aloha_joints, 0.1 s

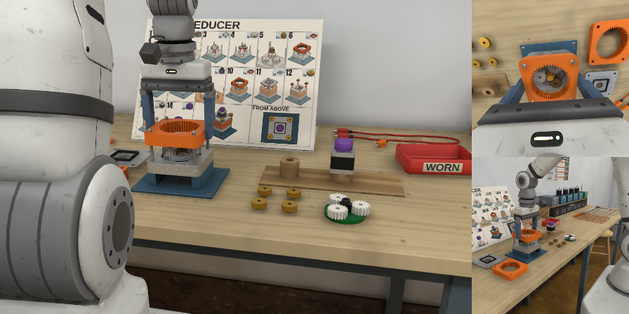R joints -6 14 116 0 50 6, 498 49 100, 0 0 -100, 0 100 0, 97. Torso joints 405. Base. Camera -222 -220 334, 91 21 -35, 22 -97 -1
[-0.109, 0.247, 2.028, 0.003, 0.868, 0.104, 0.89, 0.405, 0.000, 0.000, 0.000]

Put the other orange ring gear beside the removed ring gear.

[-0.111, 0.234, 2.014, 0.003, 0.896, 0.105, 0.84, 0.405, 0.000, 0.000, 0.000]
